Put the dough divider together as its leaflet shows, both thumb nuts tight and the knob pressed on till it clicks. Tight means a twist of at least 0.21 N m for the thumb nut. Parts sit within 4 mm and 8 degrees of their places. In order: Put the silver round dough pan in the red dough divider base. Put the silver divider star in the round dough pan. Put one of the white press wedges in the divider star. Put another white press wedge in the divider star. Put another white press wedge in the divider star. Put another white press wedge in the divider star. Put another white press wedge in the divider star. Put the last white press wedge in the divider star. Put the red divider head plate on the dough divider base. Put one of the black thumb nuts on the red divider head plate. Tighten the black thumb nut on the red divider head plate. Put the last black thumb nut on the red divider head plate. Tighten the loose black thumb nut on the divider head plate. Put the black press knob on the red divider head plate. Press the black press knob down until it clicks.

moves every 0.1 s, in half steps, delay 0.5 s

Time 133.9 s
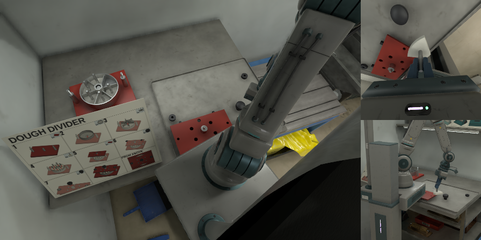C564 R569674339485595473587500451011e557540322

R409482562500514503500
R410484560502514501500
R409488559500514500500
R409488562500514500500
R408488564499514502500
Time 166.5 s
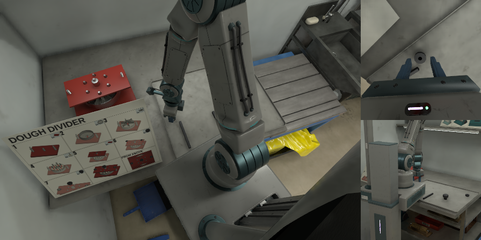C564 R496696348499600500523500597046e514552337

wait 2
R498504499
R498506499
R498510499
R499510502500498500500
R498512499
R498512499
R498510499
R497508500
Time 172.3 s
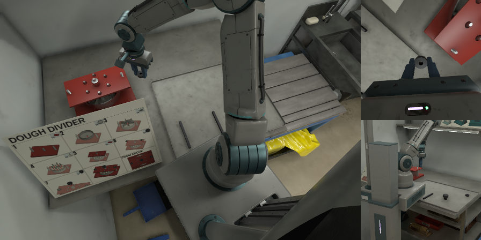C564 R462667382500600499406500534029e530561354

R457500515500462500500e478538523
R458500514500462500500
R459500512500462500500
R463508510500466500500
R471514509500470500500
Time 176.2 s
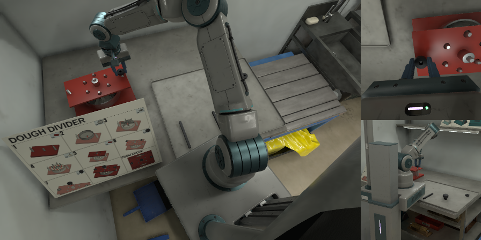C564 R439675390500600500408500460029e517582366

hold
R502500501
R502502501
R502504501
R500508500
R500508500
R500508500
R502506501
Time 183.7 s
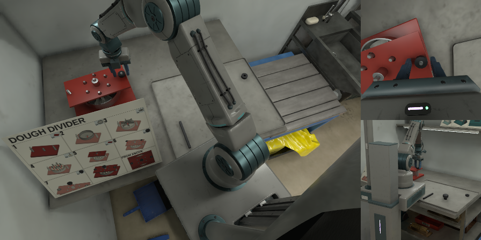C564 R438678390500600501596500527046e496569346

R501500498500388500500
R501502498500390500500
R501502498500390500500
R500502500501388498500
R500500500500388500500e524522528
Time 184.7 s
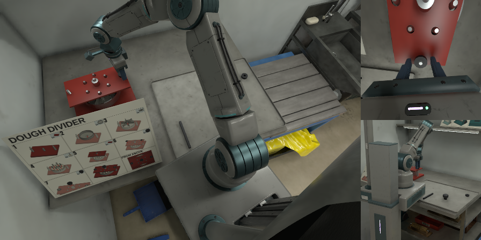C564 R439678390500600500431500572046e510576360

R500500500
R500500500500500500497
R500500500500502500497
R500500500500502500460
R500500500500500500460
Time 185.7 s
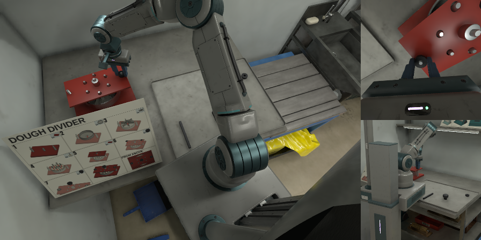C564 R439678391500600499401500512029e513580364

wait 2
R500500500500540500500
R500500500500578500500e490488487
R500500500500600500500
R498502499500600500500
R498502499500600500500
R498502499500602500500
R497502500500602500500
R497502500500600500500
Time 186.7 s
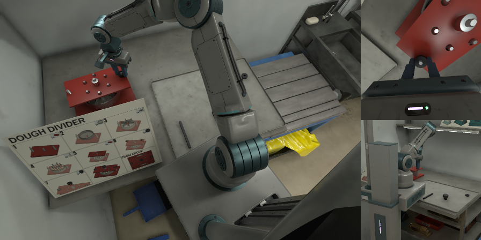C564 R439678391500600499411500545029e511578362

R497502500500600500500e481488481
R497502500500600500500
R497500500500602500500
R497500500500602500500
R499500502500600500500
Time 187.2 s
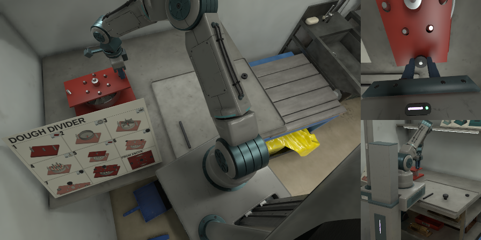C564 R439678390499600500479500598029e506573356

R499502502500600500500
R499502502500600500500
R497502500500602500500
R497502500500602500500
R499502502500600500500e480496480
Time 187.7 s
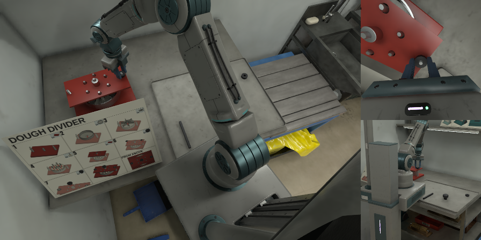C564 R439678389500600500555500583029e502571352

R500502500500600500500
R500500500500600500500
R500502500500602500500
R500502500500602500500
R500502500500600500500
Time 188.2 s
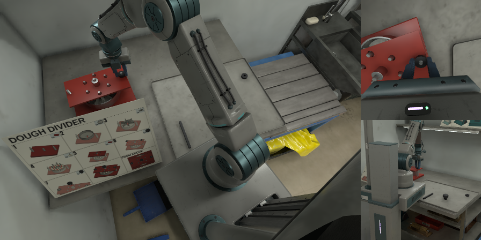C564 R438678390500600500600500510029e495569345

R502502501500600500500
R502502501500600500500
R502502501500600500500e481504481
R502502501500600500500
R502502501500594500500
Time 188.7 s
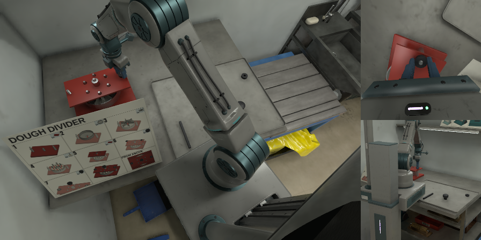C564 R438678390501600500564500423029e488568338

R502502501500562500500
R502502501500526500500
hold
hold
R503502500501498498517
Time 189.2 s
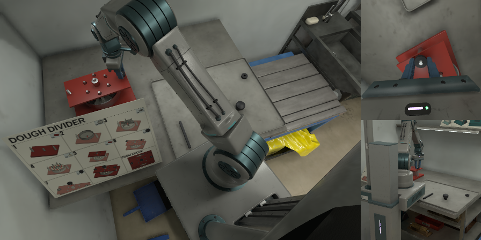C564 R438678391500600499482499402029e483569333

hold
hold
hold
hold
hold
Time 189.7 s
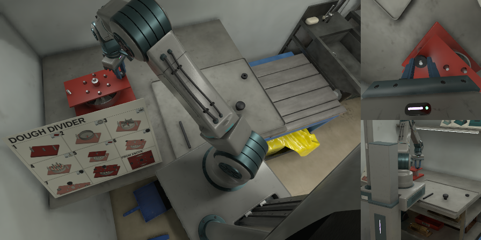C564 R438678391500600499463499407029e482569332

R500500500500494500500
R498500499500456500500
R498500499500414500500
R500500500500390500500
R502500501500386500500
R502500501500386500500
R502498501500386500500
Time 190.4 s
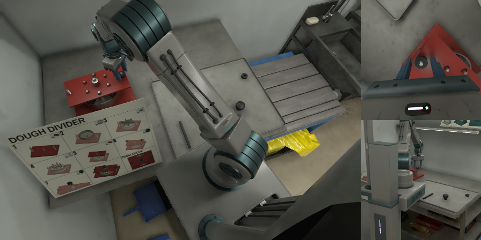C564 R439679391501600500467500406046e483569332

R500498500498386499500e532500534
R499498502498386499500
R499500502500386500500
R500500500500386500500
R501500498500386500500
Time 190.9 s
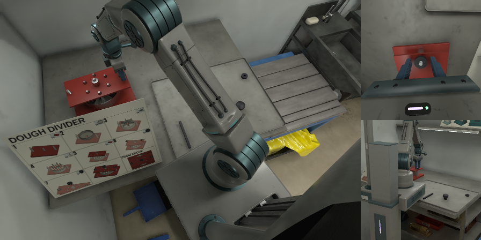C564 R438679390501600501550500413046e488568337

R502500501498386499500
R502500501498386499500
R500500500500386500500
R501500498500386500500
R501500498500386500500
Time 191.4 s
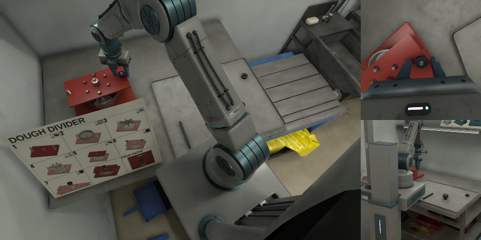C564 R438678390500600501600500506046e496569346

R500502500500386500500e529516531
R500502500500386500500
R500500500500386500500
R501500498500386500500
R500500500500386500500
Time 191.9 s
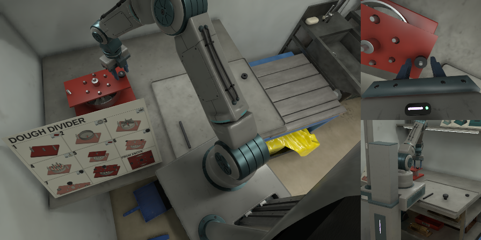C564 R439678390500600501549499587046e502571353

R500500500500386500500
R499498502500384500500
R500498500500384500500e524526528
R500500500500386500500
R500500500500394500500
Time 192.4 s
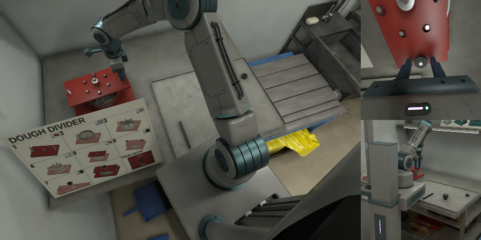C564 R439679390499600500461499592046e508574358

R500500500500430500500
hold
hold
R500500500500500500497
hold
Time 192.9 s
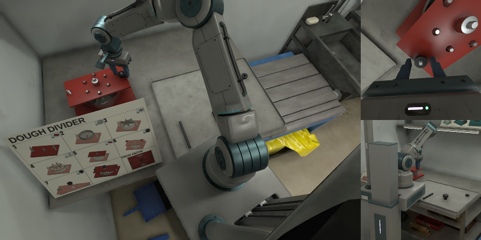C564 R439678391500600500400500506046e514581366

R500500500500500500460
R500500500500500500460
R500500500500500500490
R500500500500500500490
R500500500500502500490
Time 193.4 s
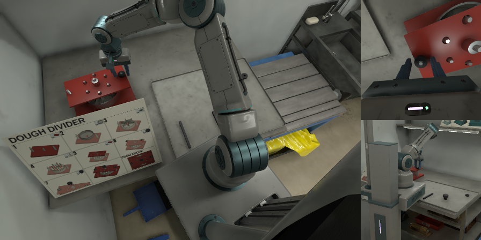C564 R439678391500600499401500485044e515582366

hold
R500500500500500500500
hold
hold
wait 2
R501500498500542500500
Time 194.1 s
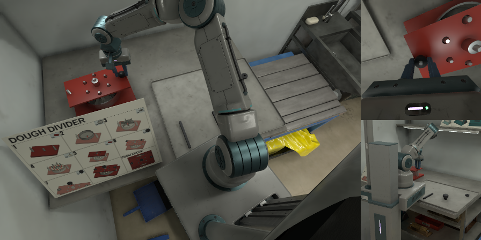C564 R439678391500600499401500485031e515582366

R500502497500584500500
R500502497500604500500
R500502497500606500500e481482481
R501502498500606500500
R501502498500606500500
R500500497500606500500
R500500497500608500500
R500500497500608500500
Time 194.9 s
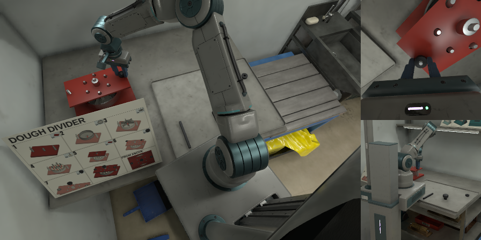C564 R439678391499600500405500530031e512579363

R498502499500606500500
R498502499500606500500
R500502500500606500500e480492480
R500502500500606500500
R501502498500606500500
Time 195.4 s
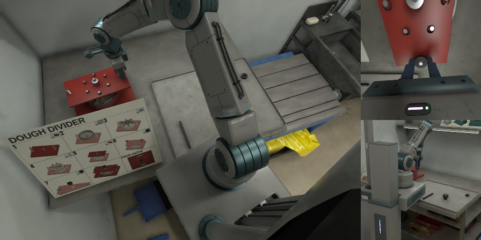C564 R439679390499600500477499597031e506573356

R500502500500606500500
R498502499500606500500
R500502500500606500500
R500502500500606500500
R500502500500606500500
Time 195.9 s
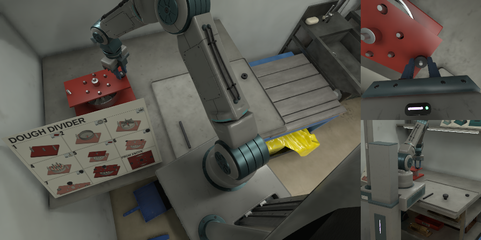C564 R439679390500600501557499582031e502571352

R500502500500606500500
R500502500500606500500
R500502500500606500500e480500480
R500502500500606500500
R500502500500606500500
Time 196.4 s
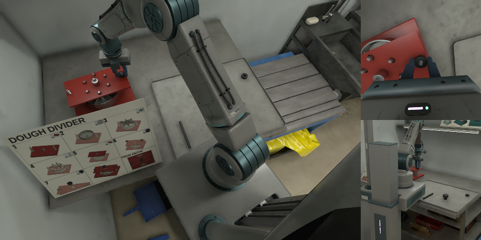C564 R438679390500600501600500503031e495569345

R500500500500606500500
R502500501500606500500
R500500500500606500500
R500500500500600500500
R501500498500566500500
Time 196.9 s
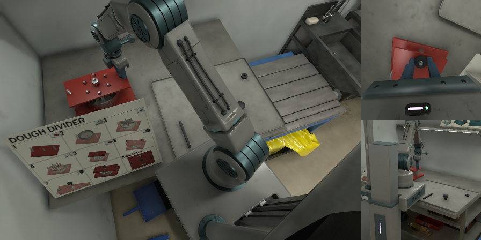C564 R438679390501600500562500421031e489568339

hold
hold
hold
R500500500500500500515
hold
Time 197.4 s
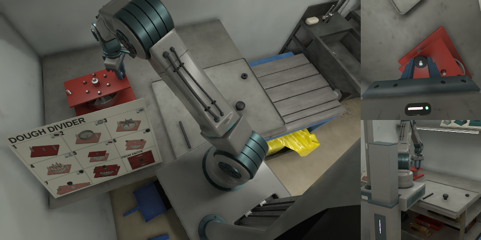C564 R438679391500600500468500405031e482569332

hold
hold
hold
hold
R500500500500476500500
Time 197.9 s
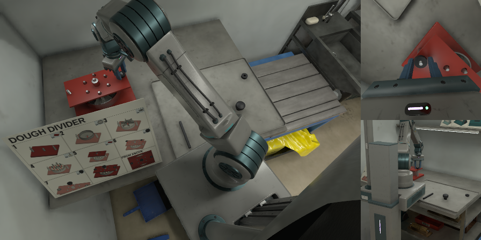C564 R438679391500600499463499407046e482569332

R500500500500436500500
R500500500500404500500
R503500500500392500500
R503500500500392500500e530496530
R500500500500392500500
R500498500500392500500
R500498500500392500500
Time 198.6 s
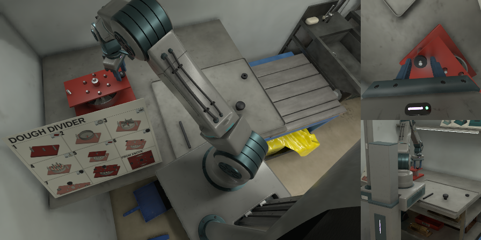C564 R438679391500600500490500400046e484569334

R503498500500392500500
R503500500500392500500
R500502500500392500500
R498502499500392500500
R500500500500392500500e527508530
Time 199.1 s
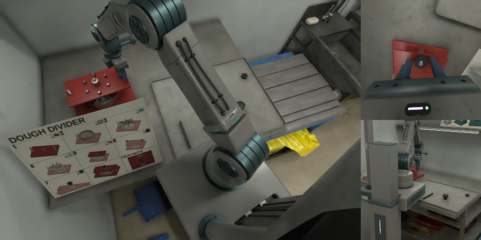C564 R438679390500600500576500435046e491568341

R500500500500390500500
R500500503500392500500
R499500502500392500500
R500500500500392500500
R500500500500392500500
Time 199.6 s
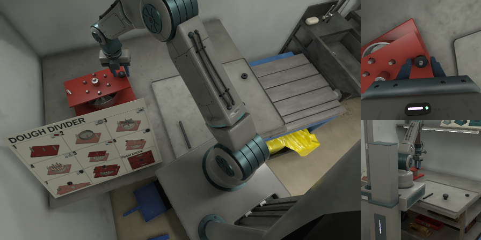C564 R438679389500600501599500515046e496569346

R500500500500392500500
R500500500500392500500
R503500500500390500500e527518530
R502500501500390500500
R502500501500392500500
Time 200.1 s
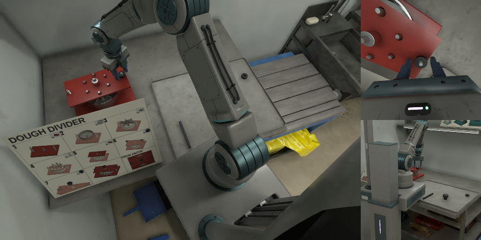C564 R439679390499600501545500589046e502571353

R498500499500392500500
R500500500500392500500
R500500500500392500500
R502500501500414500500
R500500500502454501500e512512511
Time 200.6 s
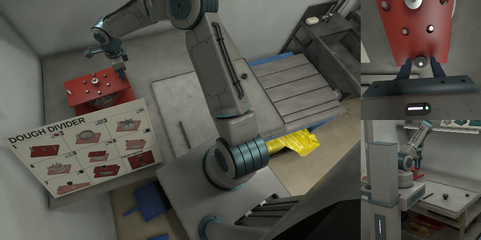C564 R440679390499600500452500588046e509575359

hold
R500500500500500500500
hold
hold
hold
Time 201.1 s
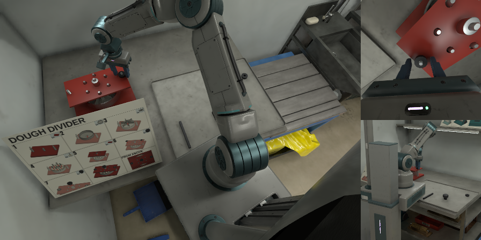C564 R439679391500600499401500517046e513580364

R500500500500500500494
hold
R500500500500500500494
hold
R501500498500500500494
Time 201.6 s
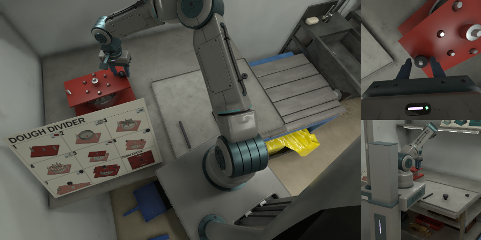C564 R439679391500600500401500511046e514581365

hold
R501500498500500500494
hold
hold
hold
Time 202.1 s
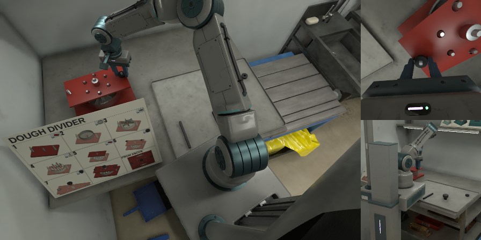C564 R439679391500600500401500511030e514581365

R501500498500540500500
R501500498500580500500
R500500500500602500500
R500500500500604500500
R500500500500604500500
R500500500500604500500e481484481
R500498500500604500500
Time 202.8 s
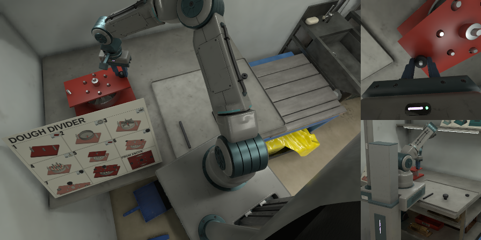C564 R439679391499600500402499520029e514580365

R499498502500604500500
R499498502500604500500
R499498502500604500500
R499498502500604500500
R499498502500602500500
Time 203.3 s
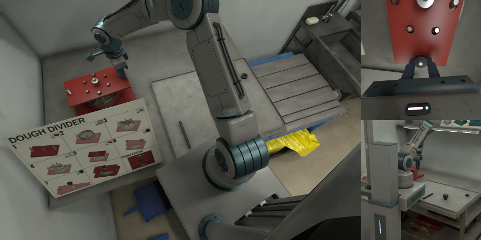C564 R439679390499600500464499593029e507574358

R499500502500602500500
R499500502500604500500
R499500502500604500500
R499500502500604500500e481494479
R499500502500604500500
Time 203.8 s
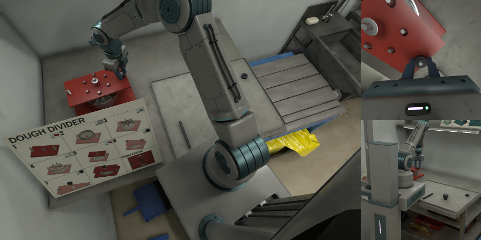C564 R439679389500600500552500586029e501571352

R500500503500604500500
R500500503500604500500
R502500501501602498500
R502500501501602498500
R502500501501604498500
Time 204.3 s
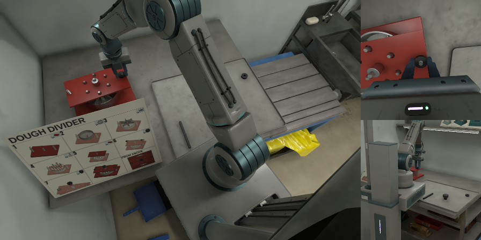C564 R438679389500600500599500512029e495569346

R502500501500606500500
R500500500502606501500
R500500500502606501494e481500479
R500500500500604500500
R502500501500604500500
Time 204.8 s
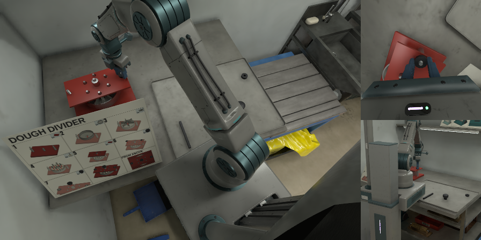C564 R438679390501600500571500430030e489569339

R500500500500598500500
R497500500500564500500
R499500502500526500500
R500500500
hold
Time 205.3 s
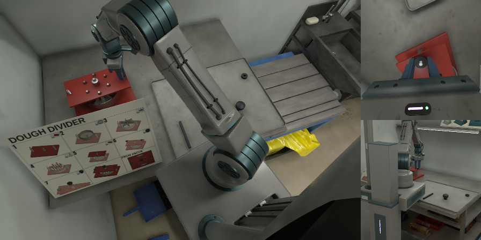C564 R438679391500600500488500401031e483569334

hold
R500500500500500500515
R501498498
hold
hold
hold
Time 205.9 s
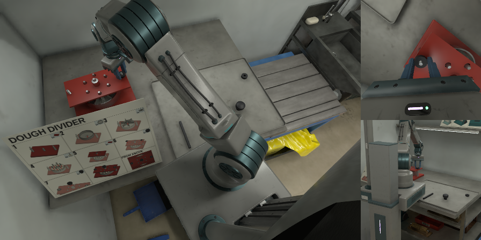C564 R438679391500600499452500412031e481570332

hold
R502500501500478500500
R502500501500440500500
R500500503500408500500
R499500502500396500500
R500500500500394500500
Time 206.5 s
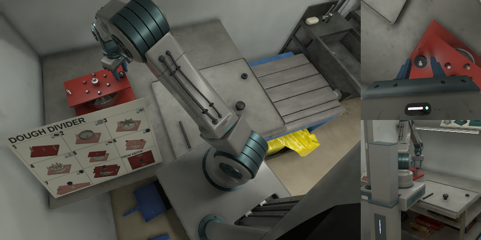C564 R438679391500600499452500412046e481569331

R501500498500394500500
R503500500500394500500
R503500500500396500500e530498530
R500500500500396500500
R500500500500396500500
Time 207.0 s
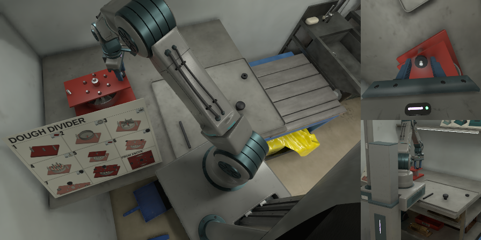C564 R438679391500600500505500400046e485569335

R500500500500394500500
R500498500500394500500
R500498500500394500500
R500500500498396499500
R498502499498396499500
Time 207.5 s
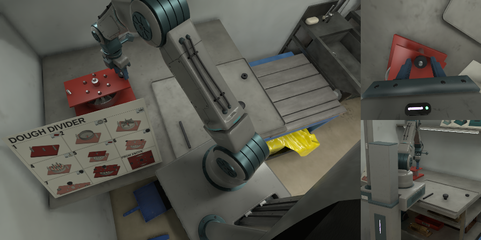C564 R438679390500600501588500452046e493568343

R498500499500396500500
R500498500500394500500
R503500500500394500500e529512529
R502502501500396500500
R502502501500396500500
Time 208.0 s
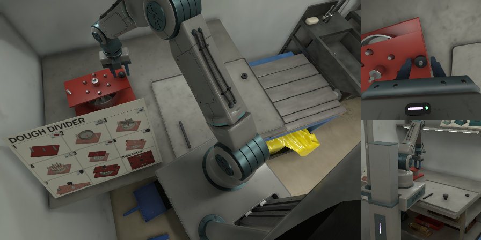C564 R439679390500600501594500533046e497569347

R500498500500416500500
R500500500500456500500
hold
hold
R500500500500500500497
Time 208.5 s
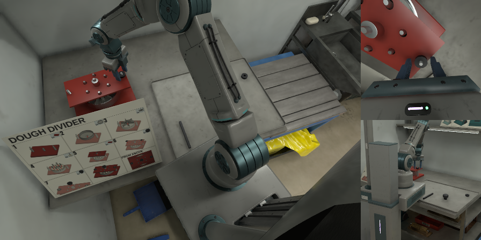C564 R439679390500600500522500598046e505573355

hold
R500498500500500500460
R500498500500502500460
R500498500500502500490
R500498500500500500490
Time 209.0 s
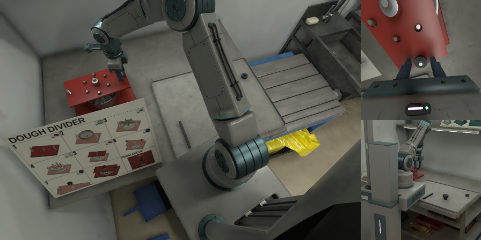C564 R439679390500600500493500600046e506573356

R500498500500500500490
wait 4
R500498500500504500500
R501498498500506500500
R502498501500508500500
R502498501500508500500
hold
hold
hold
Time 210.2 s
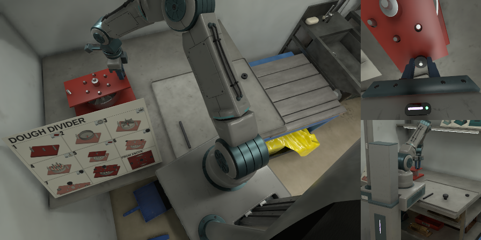C564 R439679390500600500494500600029e506573356

hold
hold
R502498501
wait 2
R502498501500506500500
R502498501500508500500
R502498501500510500500
R502496501500510500500
